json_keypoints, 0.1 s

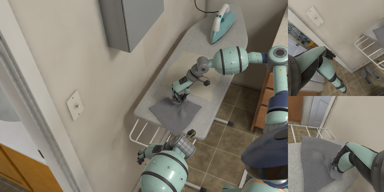R 514 -380 924, 0 -1 -100, 81 59 -1, 0, tips 15 39 123, 21 45 124, 7 51 126, -13 47 121. L 426 51 1062, 0 0 -100, -100 0 0, 96, tips 15 12 123, 21 -106 124, 4 -106 125, -13 -107 122. Camera 117 577 2097, 36 -57 -74, -89 -45 -8
{"right": {"points": [514.3, -378.5, 1043.9, 506.3, -385.6, 924.0, 522.5, -373.9, 923.9], "thumb": [15.2, 39.4, 123.5], "index": [21.4, 45.2, 123.8], "middle": [6.7, 50.6, 126.4], "ring": [-12.6, 46.7, 121.4]}, "left": {"points": [426.0, 50.8, 1181.9, 368.0, 51.0, 1061.9, 484.0, 51.0, 1061.9], "thumb": [15.0, 12.0, 123.1], "index": [21.1, -105.6, 124.2], "middle": [4.0, -106.2, 125.3], "ring": [-12.6, -106.9, 121.5]}}

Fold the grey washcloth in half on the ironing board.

{"right": {"points": [531.6, -381.4, 1052.8, 523.2, -387.2, 932.7, 541.6, -378.1, 932.8], "thumb": [18.4, 68.2, 109.3], "index": [18.3, 29.4, 115.7], "middle": [5.0, 38.7, 119.8], "ring": [-12.5, 46.8, 121.1]}, "left": {"points": [426.0, 51.0, 1181.8, 368.0, 51.2, 1061.8, 484.0, 51.1, 1061.9]}}
